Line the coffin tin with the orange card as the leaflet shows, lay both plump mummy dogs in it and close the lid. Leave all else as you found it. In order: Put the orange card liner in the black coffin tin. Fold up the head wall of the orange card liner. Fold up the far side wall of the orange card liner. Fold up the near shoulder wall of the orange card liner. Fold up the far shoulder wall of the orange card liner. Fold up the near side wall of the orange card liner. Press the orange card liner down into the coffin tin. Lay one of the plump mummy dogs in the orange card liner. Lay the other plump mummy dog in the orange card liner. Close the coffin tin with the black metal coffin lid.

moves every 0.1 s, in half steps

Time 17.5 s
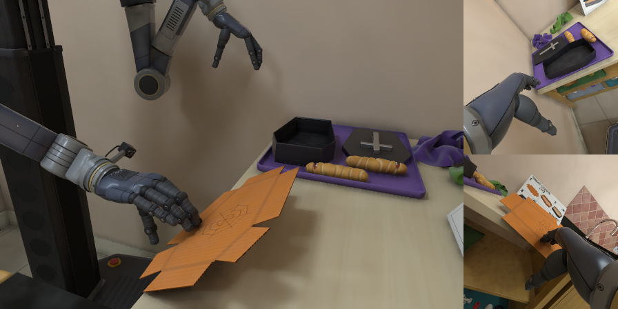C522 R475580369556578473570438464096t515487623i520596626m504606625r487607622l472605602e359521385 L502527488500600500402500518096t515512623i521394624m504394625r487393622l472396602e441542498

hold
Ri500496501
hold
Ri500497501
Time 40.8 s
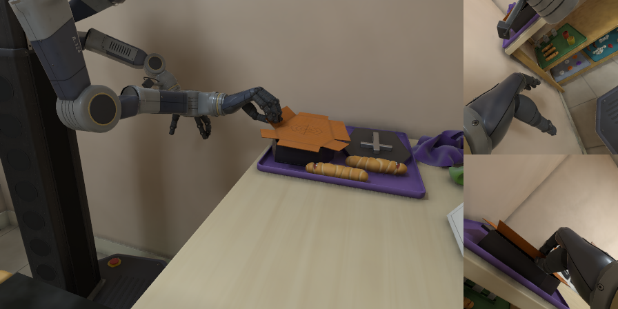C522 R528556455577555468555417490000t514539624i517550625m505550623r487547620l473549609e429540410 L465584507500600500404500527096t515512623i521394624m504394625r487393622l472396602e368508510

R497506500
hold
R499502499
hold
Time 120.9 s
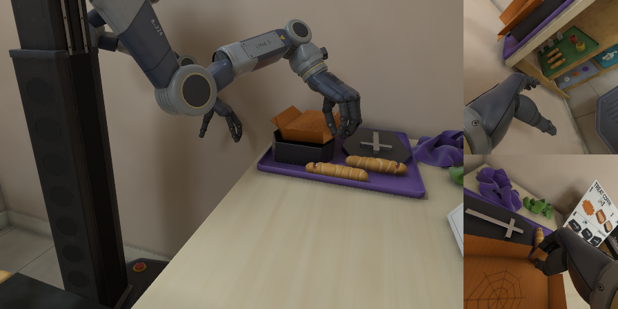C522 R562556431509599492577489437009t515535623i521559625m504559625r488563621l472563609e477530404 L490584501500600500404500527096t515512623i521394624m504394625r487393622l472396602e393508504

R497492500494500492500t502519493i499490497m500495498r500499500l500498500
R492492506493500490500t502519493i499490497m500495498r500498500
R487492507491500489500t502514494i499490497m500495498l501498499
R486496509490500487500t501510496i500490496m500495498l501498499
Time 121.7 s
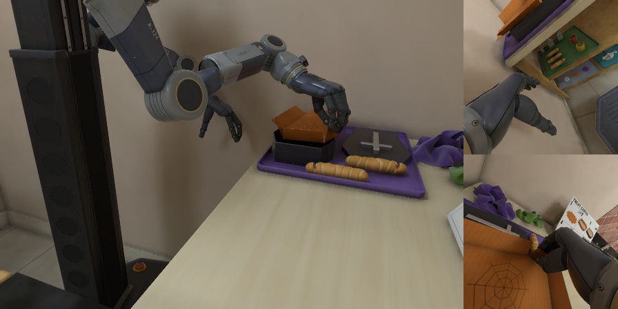C522 R558555434530592476572462442000t516544621i521556625m504555624r488560621l473560610e473532404 L490584501500600500404500527096t515512623i521394624m504394625r487393622l472396602e393508504

R489502506484500479500l500498499
R490502504483500478500
R490504504483500478500
R490506504481500479500t501512496r500498500
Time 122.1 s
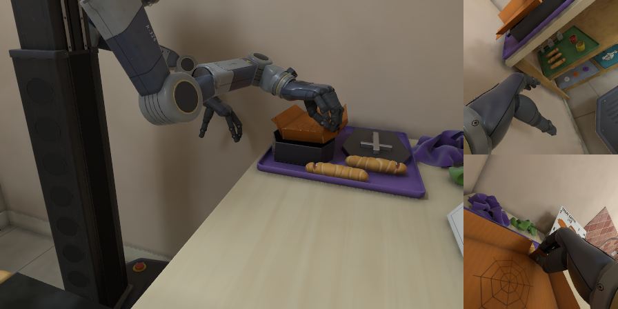C522 R557555435544582464564443448000t516544621i520555625m504555624r488558621l473558609e470534404 L490584501500600500404500527096t515512623i521394624m504394625r487393622l472396602e393508504

R490506504483500480500
R492504503486500480500
R494502503488500483500t500512495i500487495m500494498r500498499
hold
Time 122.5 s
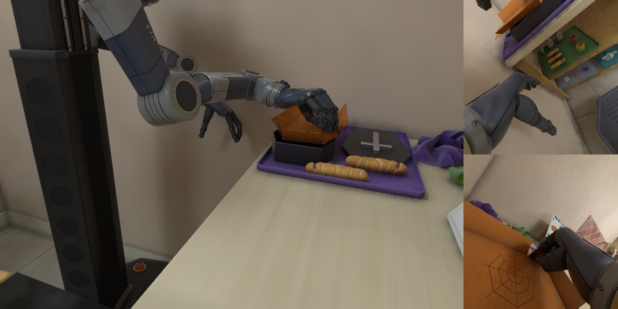C522 R556556436554572456556431455000t516544622i521556625m504555625r488556621l473558609e469534405 L490584501500600500404500527096t515512623i521394624m504394625r487393622l472396602e393508504

hold
R499498499500500500500
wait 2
R498496493507498507500
R497494489513498515500
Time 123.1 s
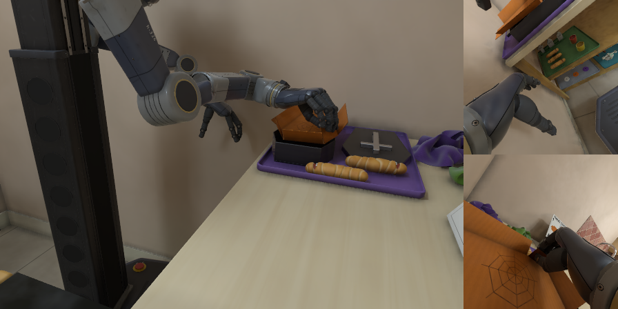C522 R556555435553574458558433454000t516544622i521555625m504554625r488556620l473558609e469534404 L490584501500600500404500527096t515512623i521394624m504394625r487393622l472396602e393508504

R497494486514498520500
R497494486514498520500
R498494487516498518500
R498494487514500517500
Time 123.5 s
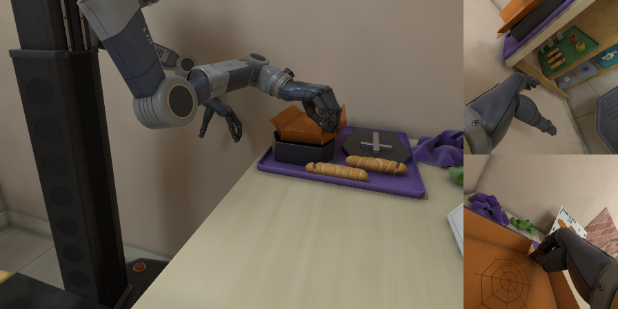C522 R556555433542585468567447448000t516544622i521555625m504554625r488556620l473558609e468535402 L490584501500600500404500527096t515512623i521394624m504394625r487393622l472396602e393508504

R498494487513500518500
R498494487514498520500
R500494486516498518500
R500496486516498518500
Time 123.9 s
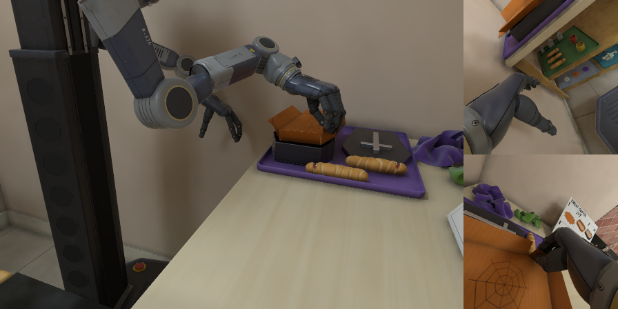C522 R556554431529593478574463444000t516544622i521555625m504554625r488556620l473558609e468535401 L490584501500600500404500527096t515512623i521394624m504394625r487393622l472396602e393508504

R498496487514498520500
R497496486514498520500
R498496487514498520500
R498498487513498518500
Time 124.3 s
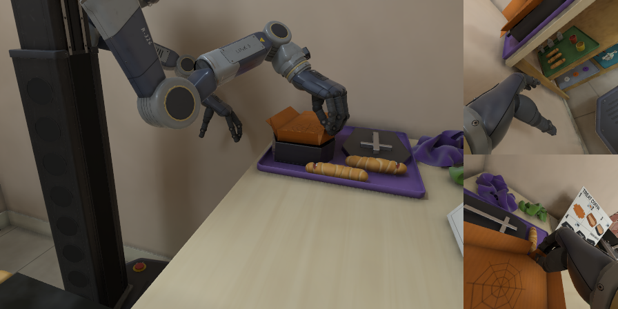C522 R555554429515598489579481442000t516544622i521555625m504554625r488555620l473558609e470534400 L490584501500600500404500527096t515512623i521394624m504394625r487393622l472396602e393508504

R500498486513500518500
R500498486513500518500
R500498492509498511500
hold
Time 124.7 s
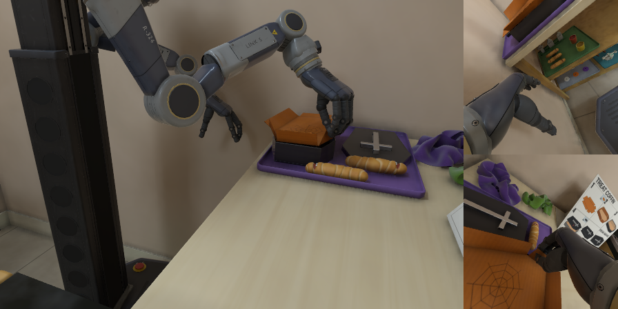C522 R555554426503600497581496441000t516544622i521555625m504554625r488555620l473558609e472533400 L490584501500600500404500527096t515512623i521394624m504394625r487393622l472396602e393508504

Rt499512495i499486494
hold
hold
hold
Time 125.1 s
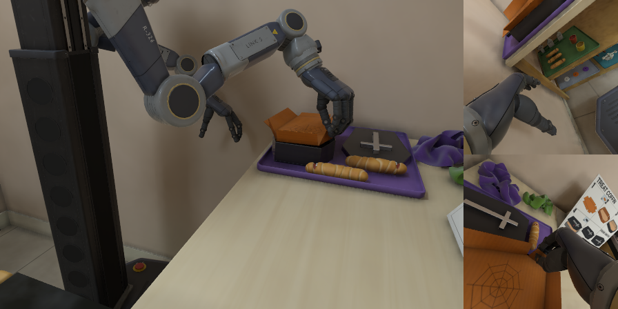C522 R555554427503600498581496442000t516544622i521555625m504554625r488555620l473558609e472533400 L490584501500600500404500527096t515512623i521394624m504394625r487393622l472396602e393508504

hold
R500500500500498500500
R501500499500496500500
hold
R497500497
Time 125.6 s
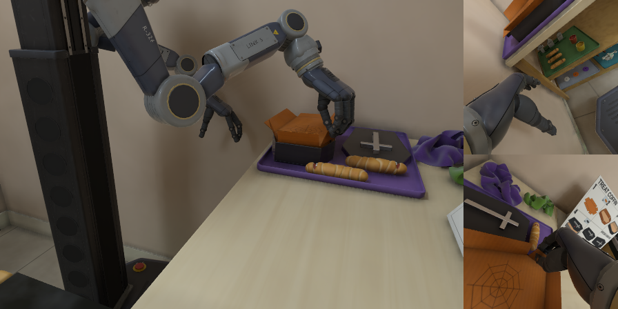C522 R555554426503600498582496443000t516544622i521555625m504554625r488555620l473558609e472533400 L490584501500600500404500527096t515512623i521394624m504394625r487393622l472396602e393508504

R496502499
R497502500
hold
R499500499
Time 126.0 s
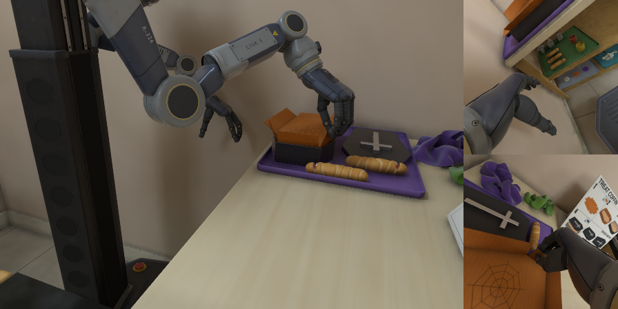C522 R555555426503600498582496443000t516544622i521555625m504554625r488555620l473558609e472533400 L490584501500600500404500527096t515512623i521394624m504394625r487393622l472396602e393508504

R499502499
hold
R499502499
R497502500
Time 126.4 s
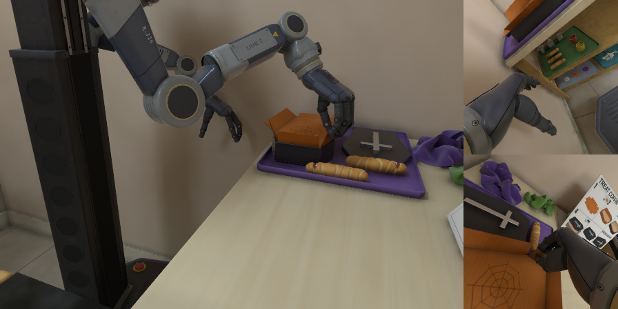C522 R555555426503600498582496443000t516544622i521555625m504554625r488555620l473558609e472533400 L490584501500600500404500527096t515512623i521394624m504394625r487393622l472396602e393508504

R497502500
R497502500
hold
hold
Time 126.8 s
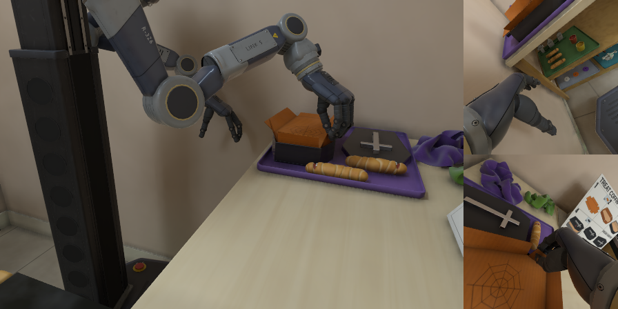C522 R555556427503600498582496443000t516544622i521555625m504554625r488555620l473558609e472533400 L490584501500600500404500527096t515512623i521394624m504394625r487393622l472396602e393508504

R499500499
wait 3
Rt499506498i499493498m500497499
Rt499500500i500499500m500499500
Rt500498500i500501500m500502500r500502500l500502500
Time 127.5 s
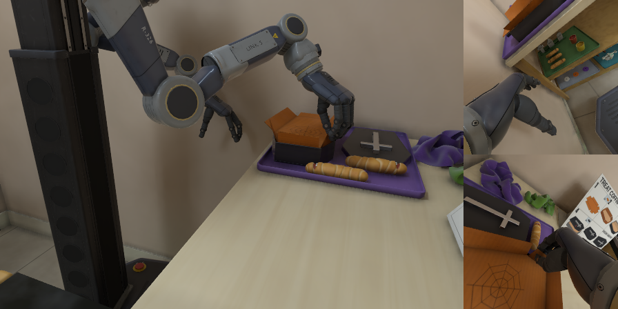C522 R555556426503600498582496443000t516543623i521555625m504555625r488555620l473558609e472533400 L490584501500600500404500527096t515512623i521394624m504394625r487393622l472396602e393508504

Rt500497500i500503500m500503500r500503500l500503500
Rt500497500i500504500m500504500r500505500l500505500
Rt500491501i500508500m500509500r500509501l500508500
Rt499482502i500515500m500513500r500511501l500512501
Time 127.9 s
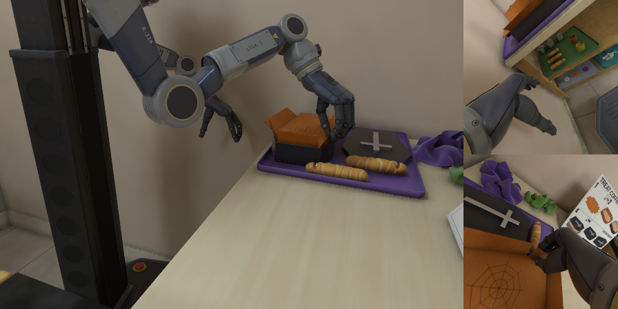C522 R555556426503600498582496443004t516540623i521559625m504558625r488559620l473562609e472533400 L490584501500600500404500527096t515512623i521394624m504394625r487393622l472396602e393508504

Rt499483501m500514500r500511501l500512501
Rr500509500
Rt500494500
hold
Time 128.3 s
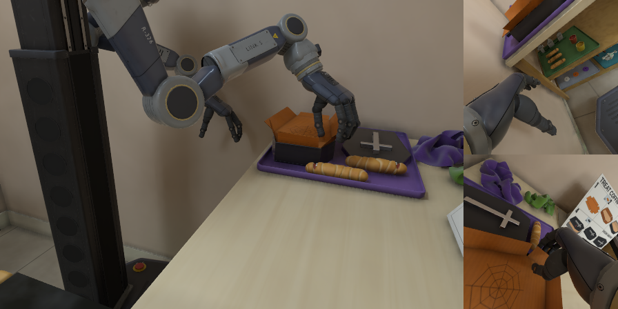C522 R555556426503600498582496443036t515522624i521573625m504573625r488573621l473575610e472533400 L490584501500600500404500527096t515512623i521394624m504394625r487393622l472396602e393508504

hold
hold
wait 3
R497492500
R497482500
